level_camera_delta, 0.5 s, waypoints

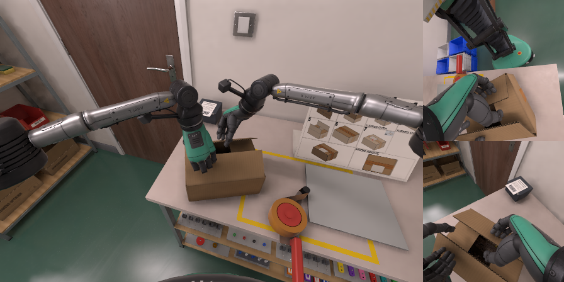R 42 427 417, -27 86 -43, -28 36 89, 43, tips 15 17 125, 21 75 125, 5 76 125, -12 78 122, -27 79 110. L -49 434 347, -1 90 44, -30 -42 85, 45, tips 15 -17 124, 21 -76 125, 4 -79 126, -12 -76 122, -27 -79 109. Base. Head 0 45. Camera 1433, 0 72 69, 100 0 0

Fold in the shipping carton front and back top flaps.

R501529481507503502499t500500500i500500500m500499501r500496500l500501500 L496528520483494496495t500500500i500500500m500510499r500500499l500500500 B500500500
